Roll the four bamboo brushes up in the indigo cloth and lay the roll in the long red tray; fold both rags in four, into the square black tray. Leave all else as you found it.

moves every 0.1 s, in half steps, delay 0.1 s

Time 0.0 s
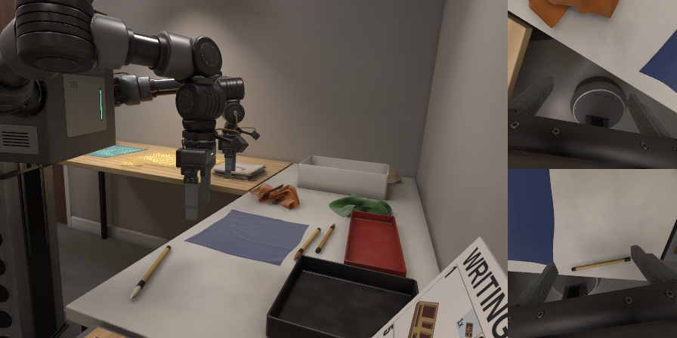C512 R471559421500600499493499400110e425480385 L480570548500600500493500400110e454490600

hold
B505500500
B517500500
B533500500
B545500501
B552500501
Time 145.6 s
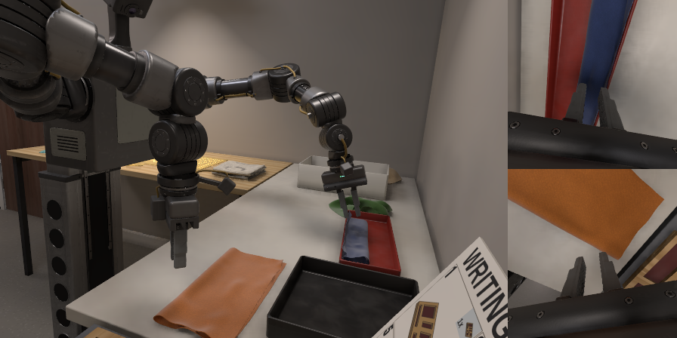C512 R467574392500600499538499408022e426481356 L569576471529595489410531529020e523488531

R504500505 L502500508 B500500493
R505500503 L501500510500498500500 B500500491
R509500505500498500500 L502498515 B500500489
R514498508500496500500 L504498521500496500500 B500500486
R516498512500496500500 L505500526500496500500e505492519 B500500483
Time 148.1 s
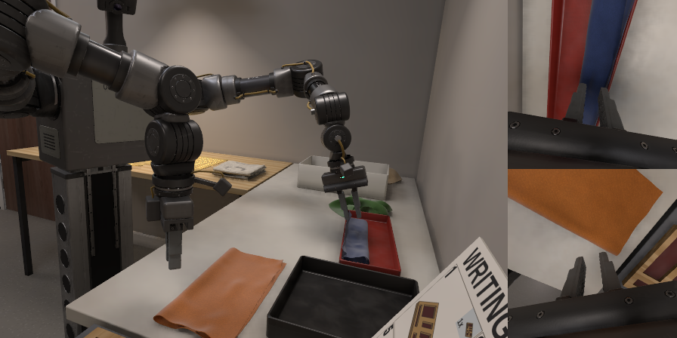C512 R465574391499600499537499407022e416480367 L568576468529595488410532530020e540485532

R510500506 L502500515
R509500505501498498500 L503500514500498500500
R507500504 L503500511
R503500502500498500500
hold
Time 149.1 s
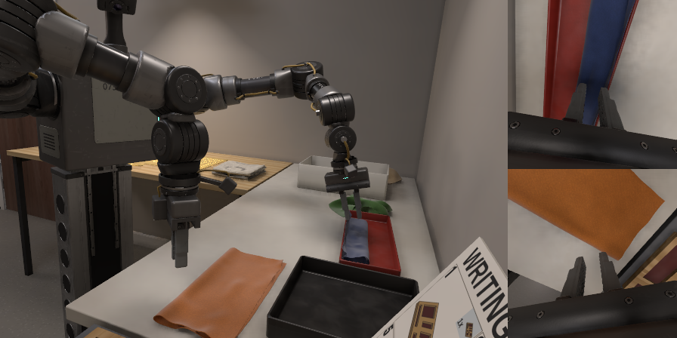C512 R467574393500600499539499408022e418480369 L570579469522597492407523530020e540486530

L510522487508500521500
L507522488509500520500
L506522490509498517500
L505522491506498513500
L505522496502500508500
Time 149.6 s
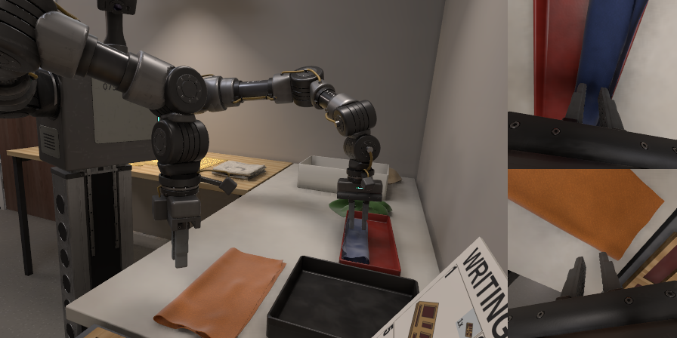C512 R467574392500600499539499408022e418480369 L572584466505600499405505530020e538492516

L503522499
L500520500
L497516501
hold
L500502500
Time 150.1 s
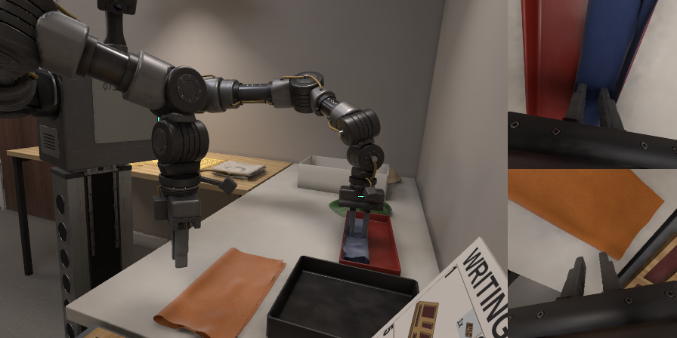C512 R467574393500600499539499408022e418480369 L572589466503600499405503531020e538495515

L503502499
L505502499
L511502497
L514502497
L518502494
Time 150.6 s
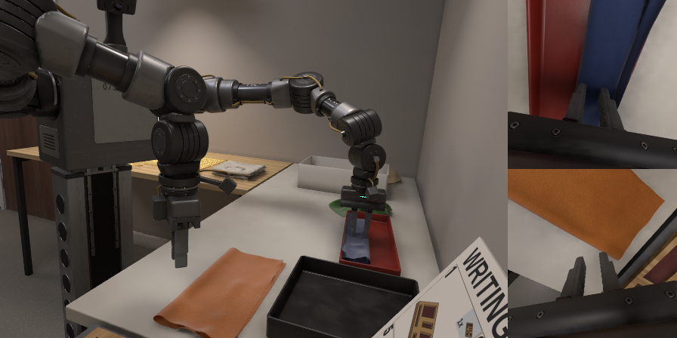C512 R467574393500600499539499408022e418480369 L574589466503600499405503531020e537496513

L519502492
L519502492
L519502495
L516502496
L515504498
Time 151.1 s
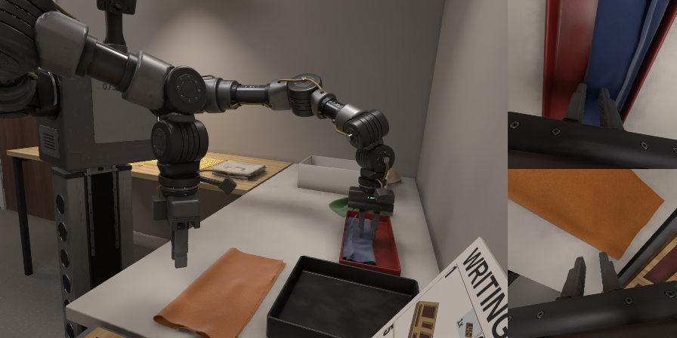C512 R467574392500600499539499408022e418480369 L579589464503600499405503531020e536498508

L511502497
L507500500501500498504
L503494499
L502484501
L500478500
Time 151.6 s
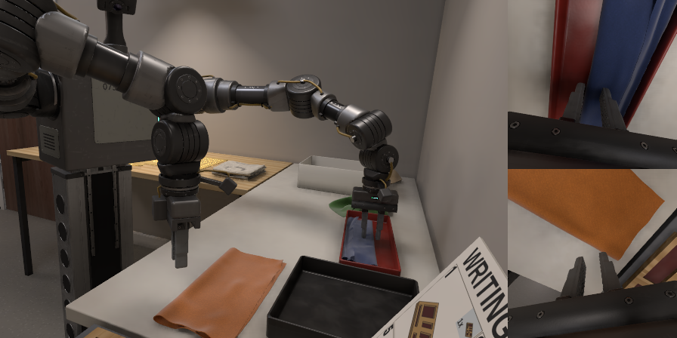C512 R467574392500600499539499408022e418480369 L580587464504600499405504531024e535498506

L500476500500500500510
L498482499
L498490499500500500512
L497496501
L496498502500500500512
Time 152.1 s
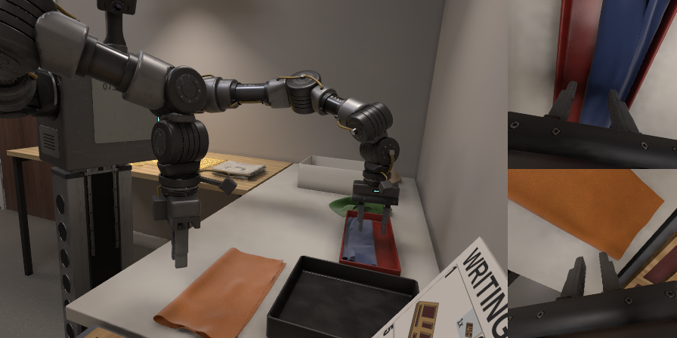C512 R467574392500600499539499408022e418480369 L580584464504600499405504531046e535495507

L496498502
L496498502500500500511
L495498501
hold
hold
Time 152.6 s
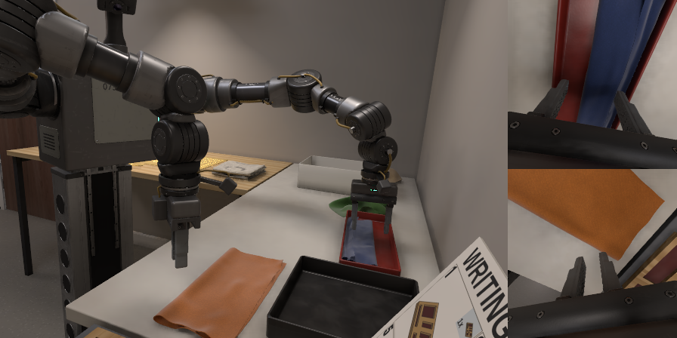C512 R467574393500600499539499408022e418480369 L579583464504600499405504531069e536494508

hold
L496502502
L492506502501500503496
L490508501
L491508499
L495510501
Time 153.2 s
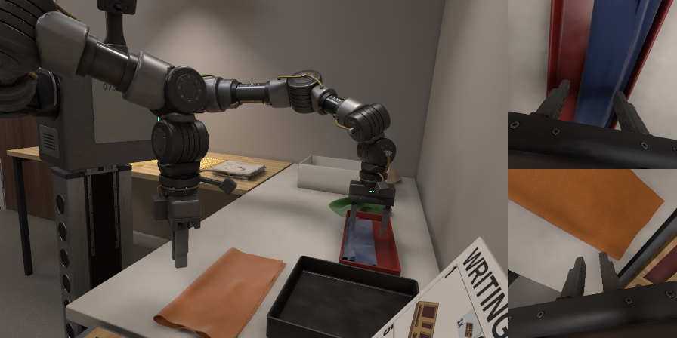C512 R467574392500600499539499408022e418480369 L577585465502600500405503531065e536495509

L497514501
L499518502
L500520500
L500520500
L500518500
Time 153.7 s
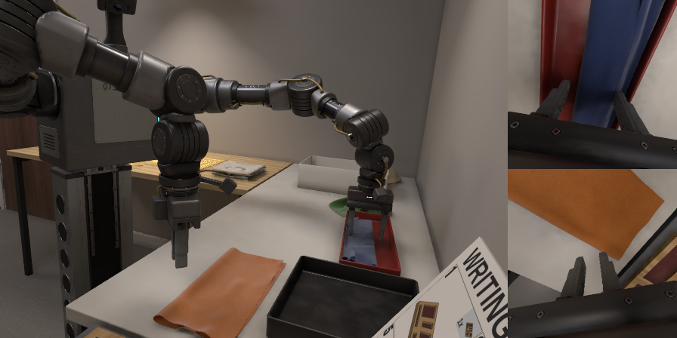C512 R467574392500600499539499408022e418480369 L577589465502600500405502531066e536498509

L500516500
L500512500
L500506500
hold
L500502500500500500495
hold
